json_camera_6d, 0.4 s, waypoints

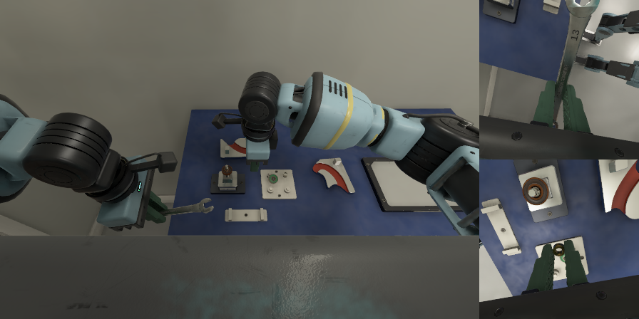R 38 11 555, 0 59 81, 1 -81 59, 15. L -160 107 426, 21 56 80, 7 81 -58, 12. Base. Head 0 54. Camera 551, 0 -59 -81
{"right": {"position": [0.038, 0.011, 0.555], "rotation": [-1.000, -0.004, 0.005, 0.006, -0.810, 0.586], "gripper": 0.015}, "left": {"position": [-0.160, 0.107, 0.426], "rotation": [0.976, -0.174, -0.128, 0.067, 0.809, -0.584], "gripper": 0.012}, "base": [0.000, 0.000, 0.000], "head": [0.000, 0.944]}

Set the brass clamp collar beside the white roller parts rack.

{"right": {"position": [0.045, 0.031, 0.585], "rotation": [-1.000, -0.004, 0.005, 0.006, -0.810, 0.586], "gripper": 0.012}, "left": {"position": [-0.160, 0.107, 0.426], "rotation": [0.976, -0.174, -0.129, 0.067, 0.809, -0.584], "gripper": 0.000}, "base": [0.000, 0.000, 0.000], "head": [0.000, 0.943]}
